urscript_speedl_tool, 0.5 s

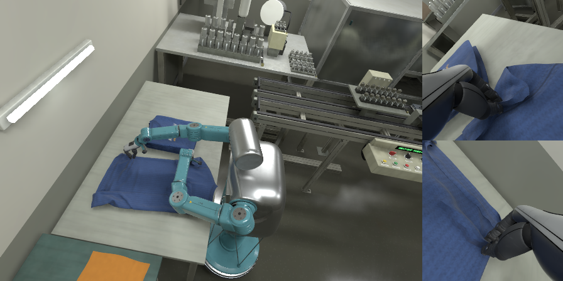R -352 1202 923, 1 100 0, -100 1 0, 1, tips 15 35 126, 21 51 126, 3 51 125. L 13 1200 914, 0 100 0, -11 0 -99, 0, tips 15 -37 125, 21 -50 126, 4 -51 125. Base. Camera 1219, 9 73 68, 99 -13 0

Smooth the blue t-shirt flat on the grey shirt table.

speedl(in_tool([0.012, -0.008, -0.053, -0.01, -0.01, 0.00]), a=5) # right
rq_move(255) # right
set_thumb([0.000, 0.000, 0.000]) # right
set_index([0.000, 0.000, 0.000]) # right
set_middle([0.000, 0.000, 0.000]) # right
speedl(in_tool([-0.001, 0.017, -0.095, 0.00, 0.00, -0.02]), a=5) # left
rq_move(255) # left
set_thumb([0.000, 0.000, 0.000]) # left
set_index([0.000, 0.000, 0.000]) # left
set_middle([0.000, 0.000, 0.000]) # left
set_base([0.000, 0.000, 0.000])
